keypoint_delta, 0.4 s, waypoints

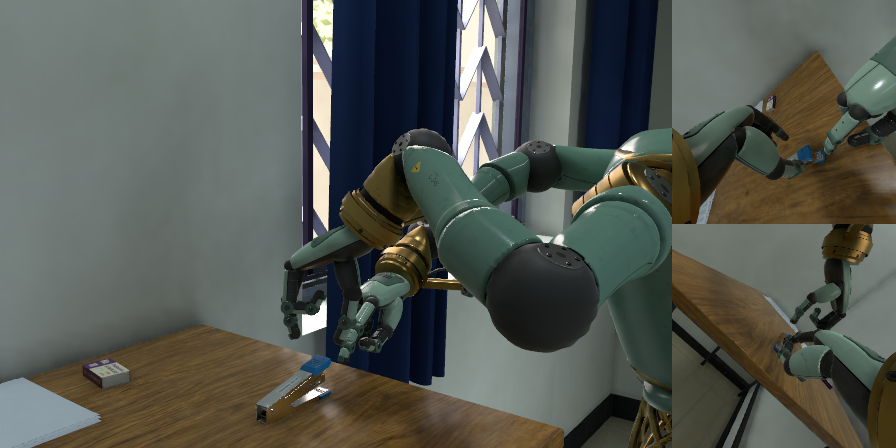R 29 281 747, -27 90 -35, -55 -44 -71, 0, tips 28 65 79, 24 93 102, 4 33 54. L -18 221 679, -5 100 -6, 95 3 -30, 22, tips 13 -15 104, 13 -63 106, 6 -36 63. Camera 291, 0 16 99, 100 0 0

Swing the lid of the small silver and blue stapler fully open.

R485501500508500492513499489t500501500i500500500m500500500 L500503500497499510502498487t500500500i500500500m500499500
